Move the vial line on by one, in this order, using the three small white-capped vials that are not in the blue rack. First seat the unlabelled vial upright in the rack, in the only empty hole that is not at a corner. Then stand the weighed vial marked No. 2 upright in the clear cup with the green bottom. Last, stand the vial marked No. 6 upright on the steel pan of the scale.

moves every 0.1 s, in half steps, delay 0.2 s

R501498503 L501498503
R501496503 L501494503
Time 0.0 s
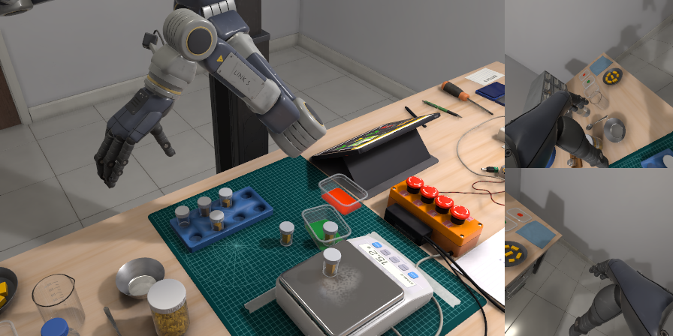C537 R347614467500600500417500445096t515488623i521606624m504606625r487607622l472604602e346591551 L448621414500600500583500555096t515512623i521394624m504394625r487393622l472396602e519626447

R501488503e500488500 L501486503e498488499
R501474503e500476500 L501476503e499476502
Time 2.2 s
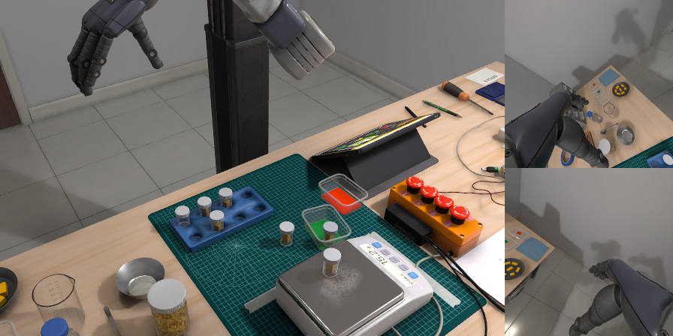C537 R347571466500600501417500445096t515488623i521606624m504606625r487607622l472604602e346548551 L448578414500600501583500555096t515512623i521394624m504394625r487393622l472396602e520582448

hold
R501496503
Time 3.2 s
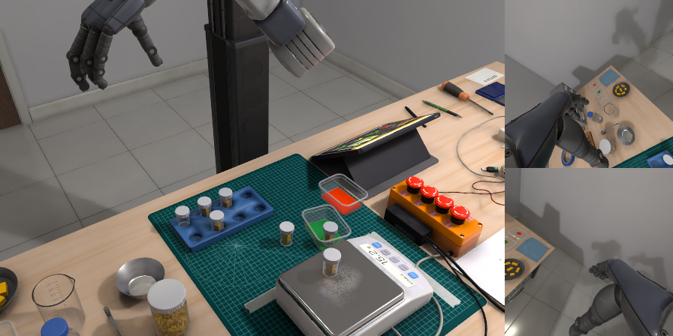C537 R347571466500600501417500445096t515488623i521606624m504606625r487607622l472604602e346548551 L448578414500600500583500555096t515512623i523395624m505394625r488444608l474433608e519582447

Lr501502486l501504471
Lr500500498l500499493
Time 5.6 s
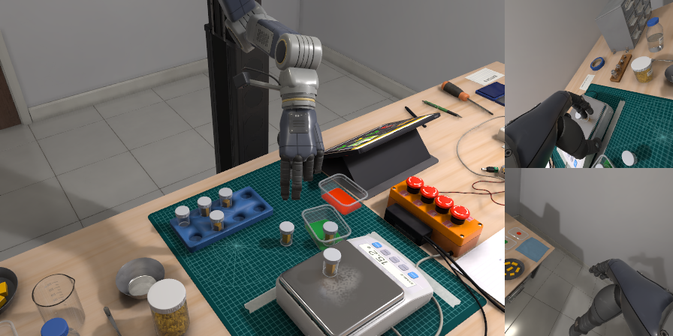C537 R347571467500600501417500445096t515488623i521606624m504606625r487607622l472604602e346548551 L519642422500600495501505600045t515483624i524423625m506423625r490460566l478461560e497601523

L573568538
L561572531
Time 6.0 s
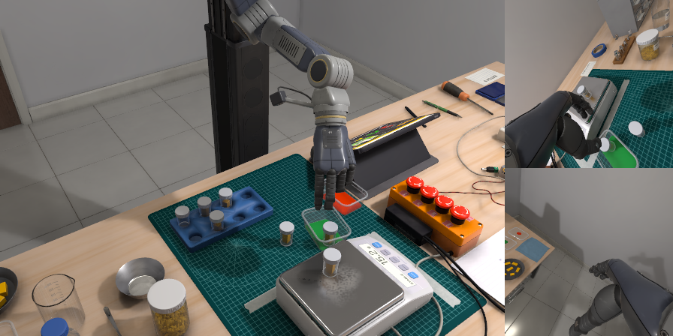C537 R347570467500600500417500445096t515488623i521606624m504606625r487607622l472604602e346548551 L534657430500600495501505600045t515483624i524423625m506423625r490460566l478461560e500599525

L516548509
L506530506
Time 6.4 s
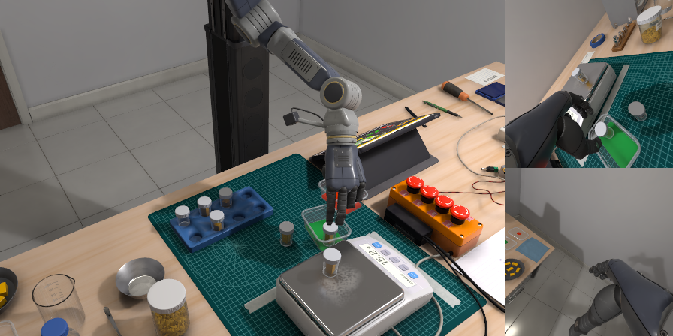C537 R347571467500600501417500445096t515488623i521606624m504606625r487607622l472604602e346548551 L538668432500600495501505600045t515483624i524423625m506423625r490460566l478461560e500600523

hold
hold
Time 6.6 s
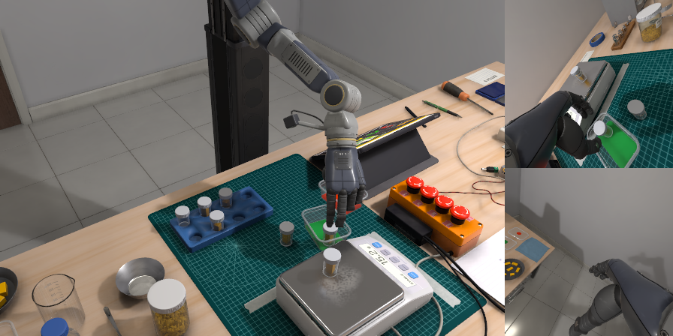C537 R347571467500600501417500445096t515488623i521606624m504606625r487607622l472604602e346548551 L538668432500600495501505600045t515483624i524423625m506423625r490460566l478461560e500600523

L499500502
L500510500t500497500i500501500
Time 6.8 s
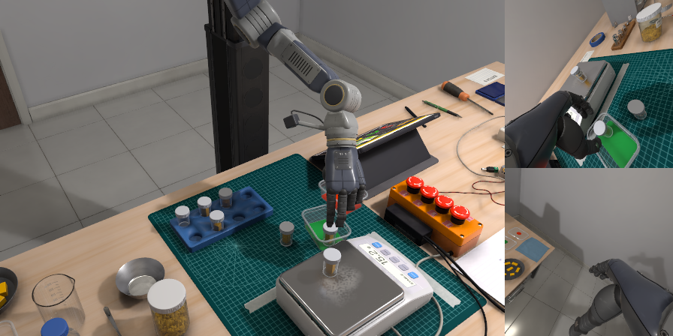C537 R347570467500600501417500445096t515488623i521606624m504606625r487607622l472604602e346548551 L538668432500600495501505600045t515483624i524423625m506423625r490460566l478461560e500600523

L499530497t500493500i500504500m500503500r500500499l500500499
L500540496t500492500i500508500m500507500r499500500l501500500
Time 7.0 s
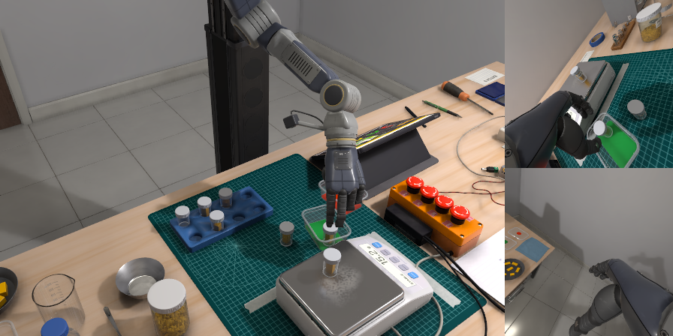C537 R347570467500600501417500445096t515488623i521606624m504606625r487607622l472604602e346548551 L538669432500600495501505600045t515483624i524423625m506423625r490460566l478461560e500601522

L501538498t500489500i500512500m500511500r499500500
L502526501t500501500i500501500m500502500r500500501
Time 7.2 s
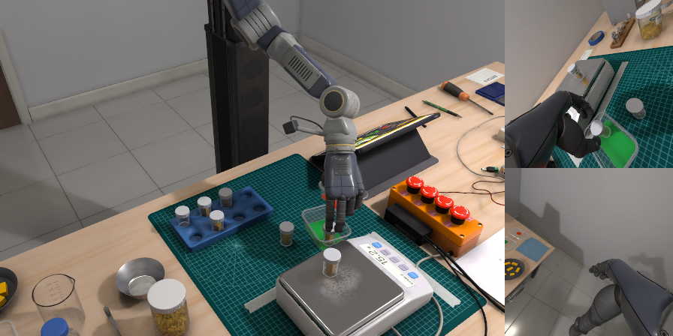C537 R347570467500600501417500445096t515488623i521606624m504606625r487607622l472604602e346548551 L538674431500600495501505600037t515478624i524427626m506426625r490460566l479461559e500602520

L501512503t500495499i500502499m500501499r500500499l500500499
Lt501490498i499504499m500502499r501500497l500500498
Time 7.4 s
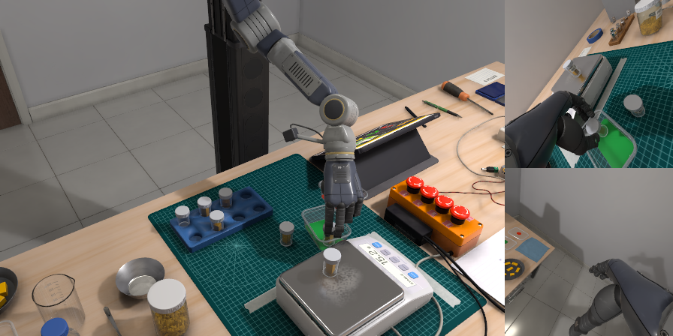C537 R347570467500600501417500445096t515488623i521606624m504606625r487607622l472604602e346548551 L538677431500600495501505600028t515475624i524432626m506431625r490460566l479461559e500603519

Lt501484496i499508498m500506498r500500497l501500497
Lt501487497m500506499r500500497
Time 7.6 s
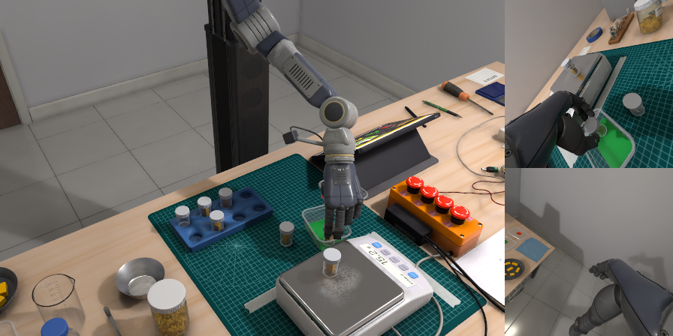C537 R347570467500600501417500445096t515488623i521606624m504606625r487607622l472604602e346548551 L538678431500600495501505600027t515473624i524431625m506431624r490460565l479461559e500603519

Li499508498m500506499r500500497l501499497
hold
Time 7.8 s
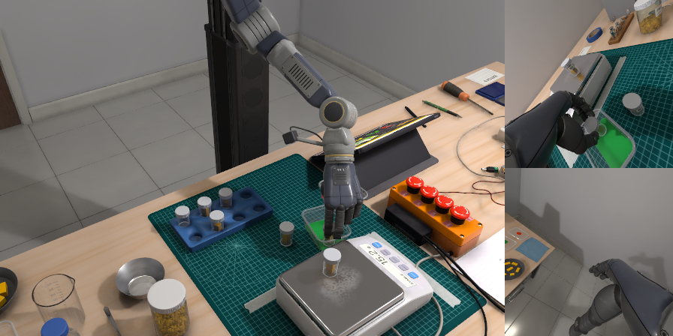C537 R347570467500600501417500445096t515488623i521606624m504606625r487607622l472604602e346548551 L538678431500600495501505600025t515471624i524432625m506432624r490460563l479461557e500603519

Lr500500497l500500498
Lr500500497l500500498
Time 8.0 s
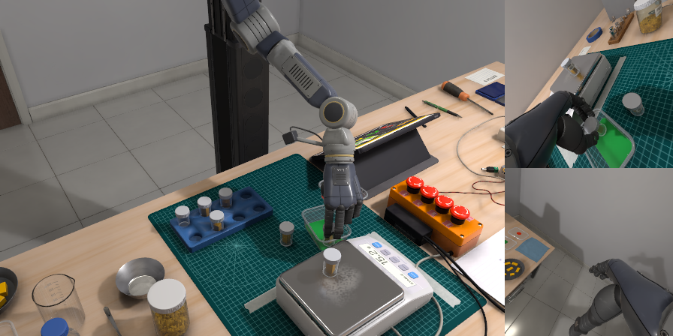C537 R347570467500600501417500445096t515488623i521606624m504606625r487607622l472604602e346548551 L538678431500600495501505600024t515472624i524432625m506432624r490460561l479460555e500603519

L503498504
Lr500499497l500499498
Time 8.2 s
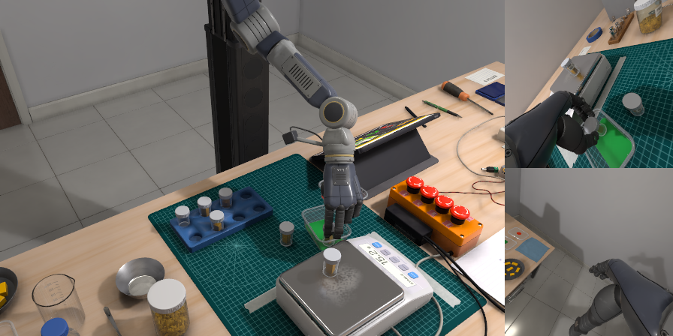C537 R347570467500600501417500445096t515488623i521606624m504606625r487607622l472604602e346548551 L538678431500600495501505600024t515472624i524432625m506432625r490460560l479461554e500603519

hold
hold
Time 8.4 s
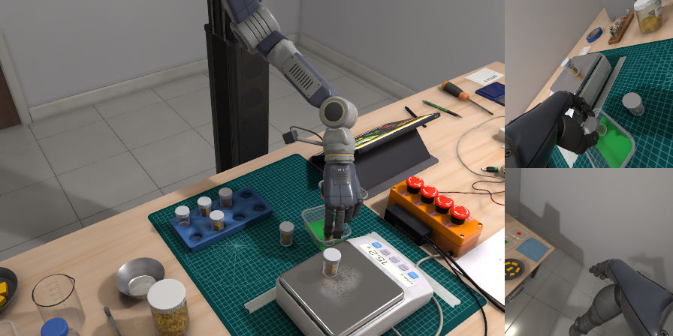C537 R347570467500600501417500445096t515488623i521606624m504606625r487607622l472604602e346548551 L538678431500600495501505600024t515472624i524432625m506432625r490460558l479460553e500603519

Lr499499499l500499499
Le482510492
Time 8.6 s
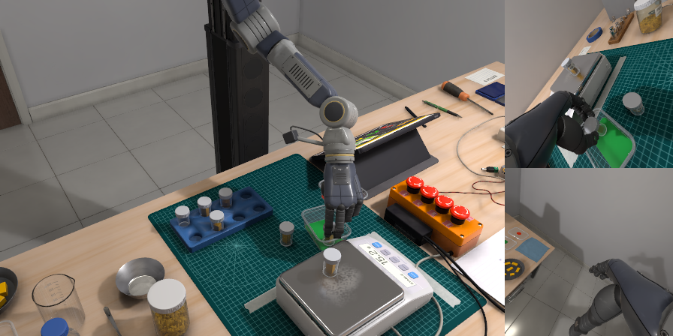C537 R347570467500600501417500445096t515488623i521606624m504606625r487607622l472604602e346548551 L538678431500600495501505600024t515472624i524432625m506432625r490459557l479460552e500603519

Le463520480
Lr500498499l500499499e455524473
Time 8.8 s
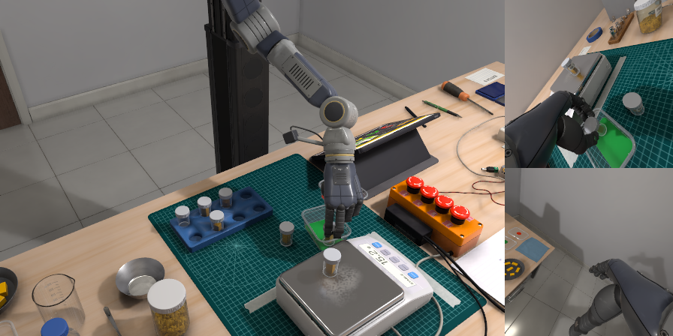C537 R347570467500600501417500445096t515488623i521606624m504606625r487607622l472604602e346548551 L538677431500600495501505600024t515472624i524432625m506432625r490459557l478459552e498603518

Le456524469
L502492501e464518474
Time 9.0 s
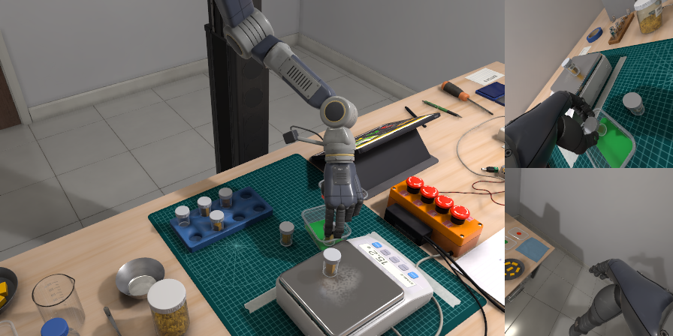C537 R347570467500600501417500445096t515488623i521606624m504606625r487607622l472604602e346548551 L538677431500600495501505600024t515472624i524432625m506432625r490458557l478459551e493606515

L502478501500502500500e482508490
L501460503e496498507
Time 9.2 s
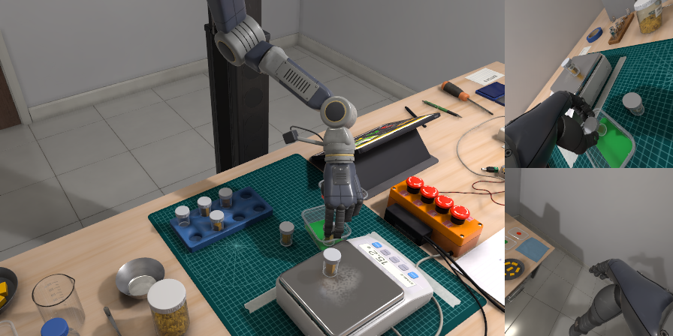C537 R347571467500600501417500445096t515488623i521606624m504606625r487607622l472604602e346548551 L538677431500600495501505600024t515472624i524432625m506432625r490457556l478458551e489608512

L498440504500502500500
L484434509500504500500
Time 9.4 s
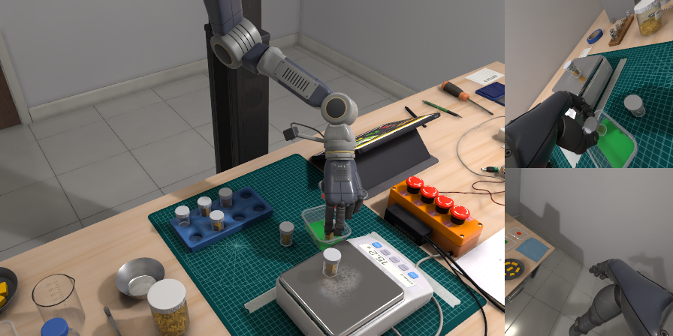C537 R347571466500600501417500445096t515488623i521606624m504606625r487607622l472604602e346548551 L538673431500600495502505600024t515472624i524432625m506432625r490457556l478458551e489608513

L454444521500504500500
L427458528499504502500
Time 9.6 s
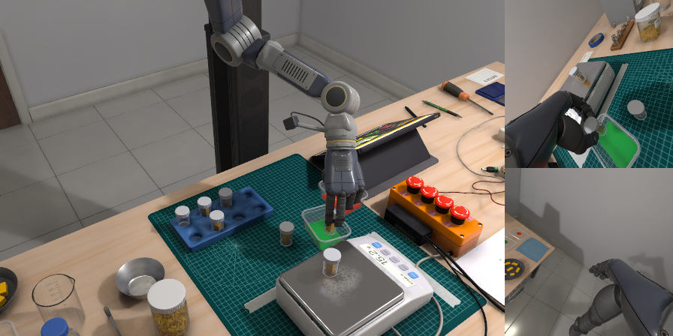C537 R347570467500600501417500445096t515488623i521606624m504606625r487607622l472604602e346548551 L537665432500600495503505600024t515472624i524432625m506432625r490457556l478458551e488607515

L411474533499504502500e450478562
L404486538501504503500e447472562
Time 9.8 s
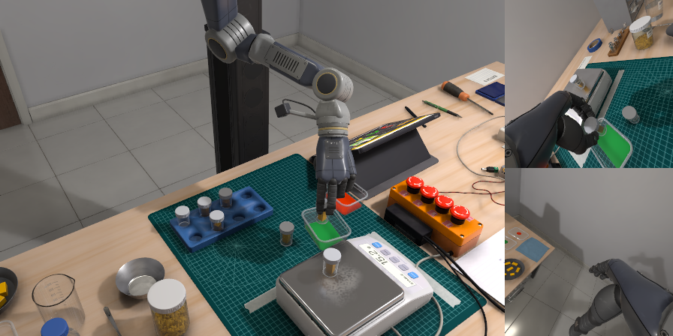C537 R347570467500600501417500445096t515488623i521606624m504606625r487607622l472604602e346548551 L529661434501600494504506600024t515472624i524432625m506432625r490457556l478458551e482606520

L404490538501504503500e448464561
L405490536e453458561
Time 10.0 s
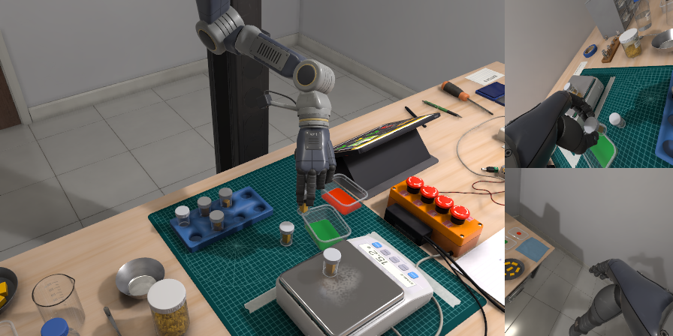C537 R347571467500600501417500445096t515488623i521606624m504606625r487607622l472604602e346548551 L519659438500600495506505600024t515472624i524432625m506432625r490457556l478458551e476603527

L405490536499504502500e457452561
L409496532499506502500e466450554
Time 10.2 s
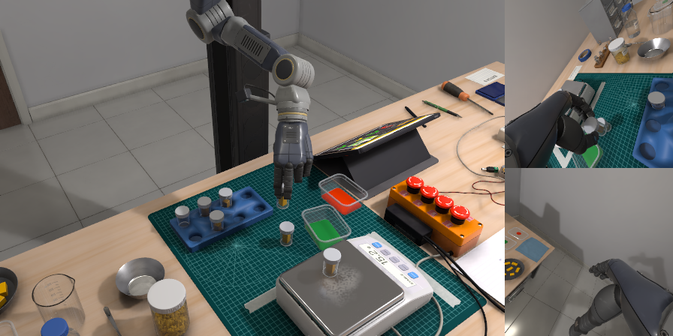C537 R347570467500600501417500445096t515488623i521606624m504606625r487607622l472604602e346548551 L508658442500600495507505600024t515472624i524432625m506432625r490457556l478458551e470598534

L423508528
L444522524502504501500
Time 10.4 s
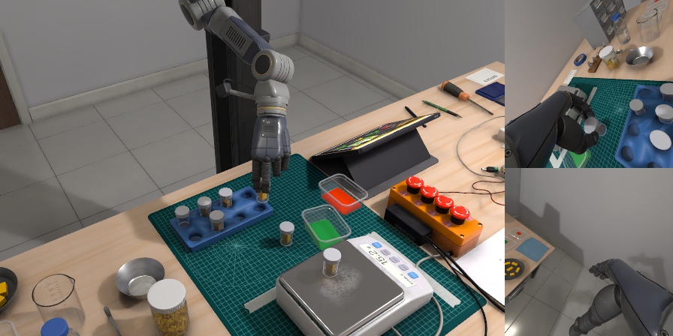C537 R347570467500600501417500445096t515488623i521606624m504606625r487607622l472604602e346548551 L498657446500600494509506599024t515472624i524432625m506432625r490457556l478458551e466593540

L470532513
L491530504499504502500
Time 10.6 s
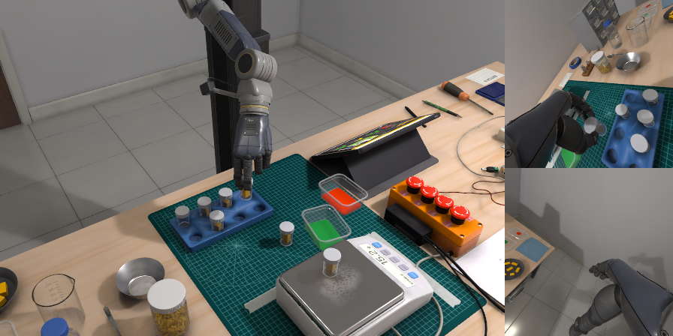C537 R347571467500600500417500445096t515488623i521606624m504606625r487607622l472604602e346548551 L491659448500600495510505599024t515472624i524432625m506432625r490457556l478458551e464589543

L500516500499502502500
hold
